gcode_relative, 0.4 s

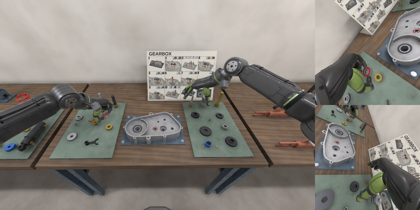R 585 -195 122, 0 0 -100, 49 87 0, 96, tips 15 -12 123, 21 106 124, 4 106 125, -13 107 122, -28 104 102. L 515 250 75, -2 1 -100, -92 39 3, 18, tips 17 -24 107, 17 -69 107, 6 -45 64, -10 -42 57, -21 -41 52. Base. Head 0 43. Camera 106 0 536, 73 0 -68, 0 -100 0

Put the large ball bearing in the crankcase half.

T1 G91 G1 X0.1 Y-0.3 Z-0.1
T2 G91 G1 X-7.4 Y-66.3 Z-1.8 A-0.2 B0.0 C-9.2 S3.1
